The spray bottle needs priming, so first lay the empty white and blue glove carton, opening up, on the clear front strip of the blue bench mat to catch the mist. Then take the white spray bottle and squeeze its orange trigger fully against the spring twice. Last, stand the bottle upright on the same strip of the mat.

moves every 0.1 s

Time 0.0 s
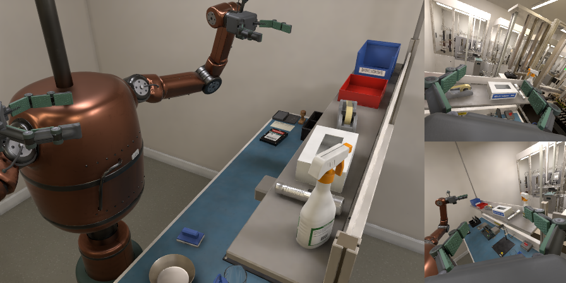C531 R437568394591507542542500409138e352646356 L550566529568507427427500431138e492638617

L500500500500500500460
L502503496501499502460
L506509488503498504460
L511517476506495508460
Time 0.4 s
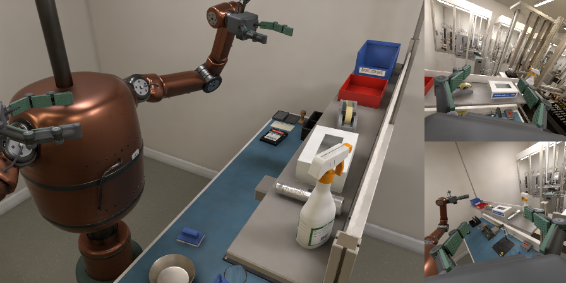C531 R437568394591507542542500409138e352646356 L551568527569511429428499430118e492636617

L515526465509493511460
L517532458511492514461
Re499500500 L518536456512491515500e514450485
L519536457512491516500e523459470
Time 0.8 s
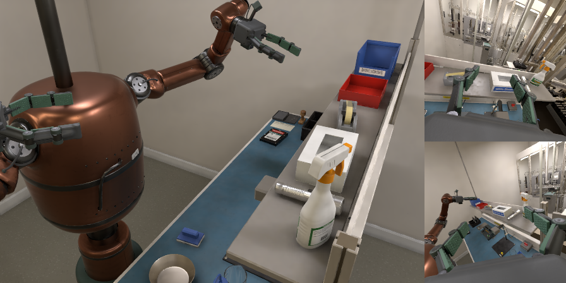C531 R437568394591507542542500409138e352646356 L558579512573531439436497423081e494620616

L519535458512491516500e532471455
L520534457512491516500
L520534455512491516500
L521536453513491515500
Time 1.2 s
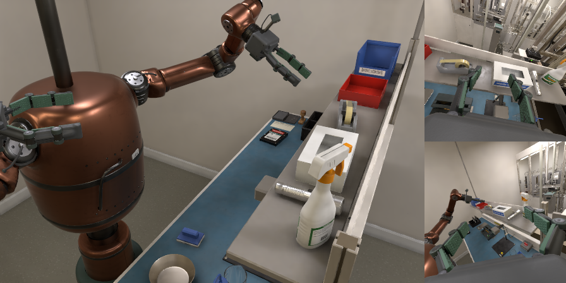C531 R437568394591507542542500409138e352646356 L565590500571551451445496417074e506612599

L521538453512491515500
L523540455511492513500
L525540461508493510500
L524536470506496507500
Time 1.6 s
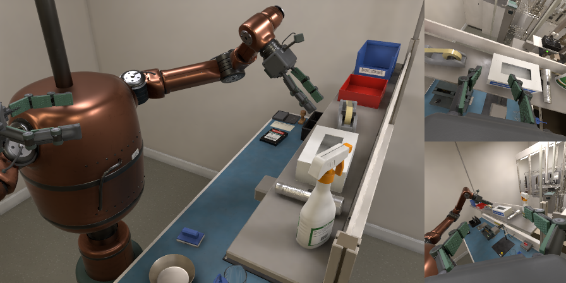C531 R437568393591507542542500409138e352646356 L574605482564569467454500411074e515610576

L521529481
L514518490
L508510497
hold
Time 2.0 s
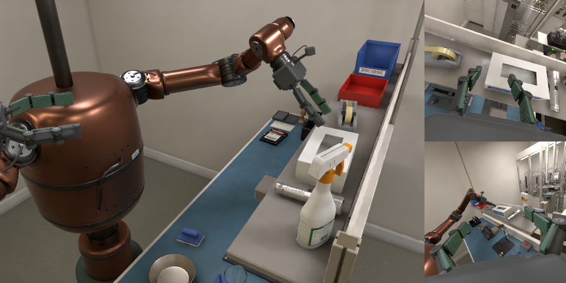C531 R437568394591507542542500409138e352646356 L579612479563571469455500411074e517612570

L500500500
hold
hold
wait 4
L504505498
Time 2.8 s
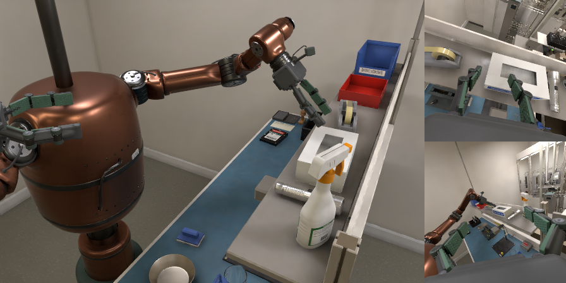C531 R437568393591507542542500409138e352646356 L579612478563571468455500411074e517612570

L509511496
L515517493
L518519492
L520520491
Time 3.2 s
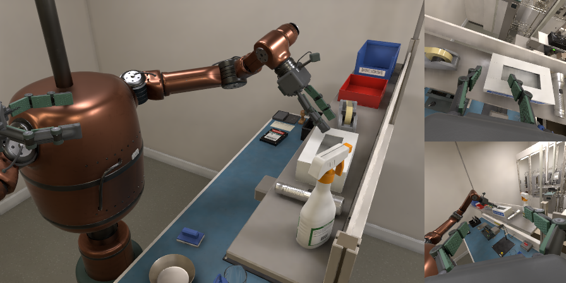C531 R437568393591507542542500409138e352646356 L584616477563571468455500411074e517614569

L519520491
L517518492
L513515493
L508509496
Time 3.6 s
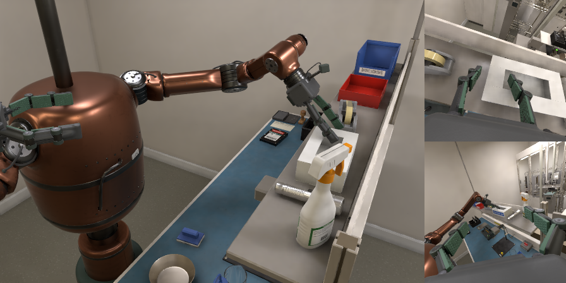C531 R437568393591507542542500409138e352646356 L590623474563571468455500411074e518617566

hold
hold
hold
hold
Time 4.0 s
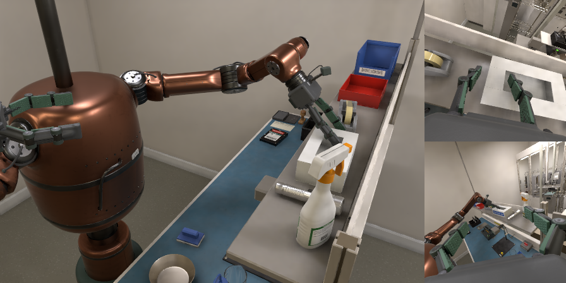C531 R437568394591507542542500409138e352646356 L591624473563571468455500411074e518618565

L500500500500500500460
L500500500500500500460
L500500500500500500460
L500499500500500500462
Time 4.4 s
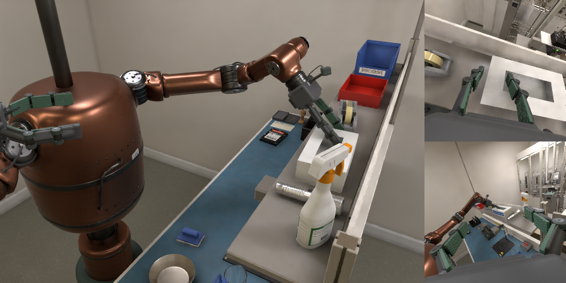C531 R437568393591507542542500409138e352646356 L591624473563571468455500411058e518618565

hold
hold
hold
hold
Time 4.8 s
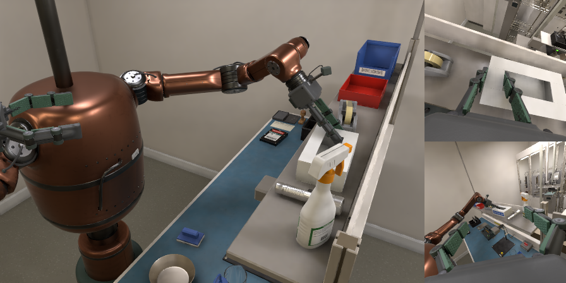C531 R437568393591507542542500409138e352646356 L591624473563571468455500411041e518618565

hold
hold
L499489500
L497478502
L487468507
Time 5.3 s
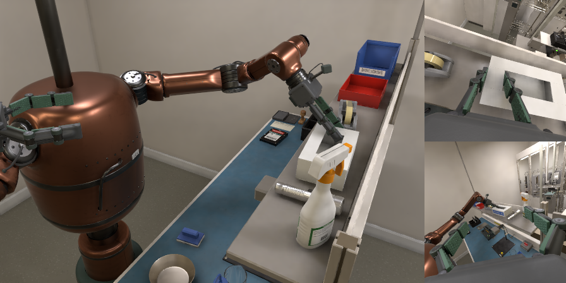C531 R437568394591507542542500409138e352646356 L591621473563571468455500411041e518616565

L474466514
L462474522
L456483526e495499527
L461493524e495500526
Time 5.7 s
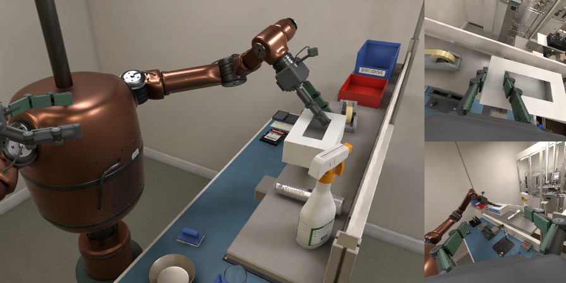C531 R437568393591507542542500409138e352646356 L580611479564570468455500411041e517612571

L471497519500500501500e496500519
L484498511e497497512
Le499500504
hold
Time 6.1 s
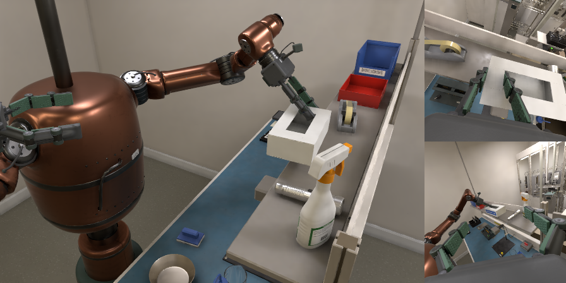C531 R437568394591507542542500409138e352646356 L572611484563571468455500411041e515612577

hold
hold
R499499501500500500460 L494500510
R499499501500500500460 L488500522
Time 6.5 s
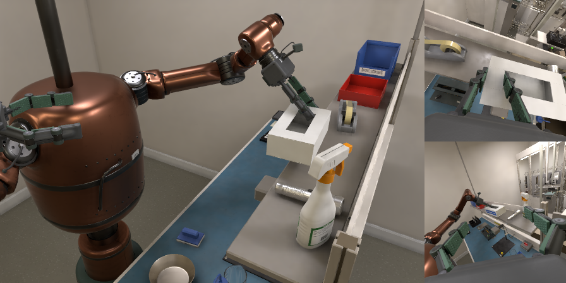C531 R437568393591507542542500409137e352646356 L571611484563571468455500411041e515612577

R499499501500500500460 L481500540
R500500502500500500460 L476499552
R500500501500500500460 L473499560500501501500
R500500501500500500468 L472499562
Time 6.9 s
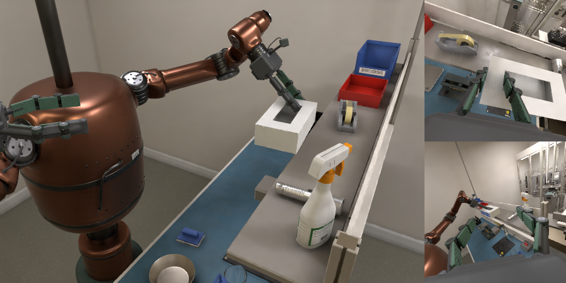C531 R437568394590507542542500409105e352646356 L564611500564570468455500411041e509612594

L472500562
L474501560
L478504551
L484507539e455480545
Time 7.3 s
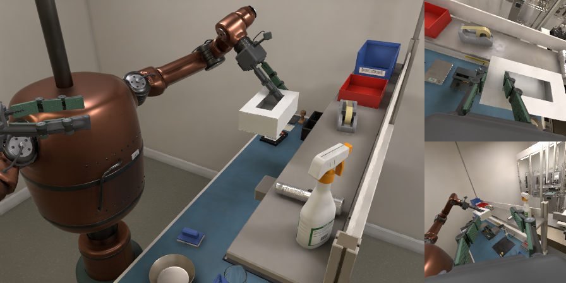C531 R437568394590507542542500409082e352646356 L554611521563570467454500411041e493609616

R500500499 L488509529e462486535
L489509525500501501500e472499525
R500500499 L488510526e484524519
L488517535500501500500e492553515
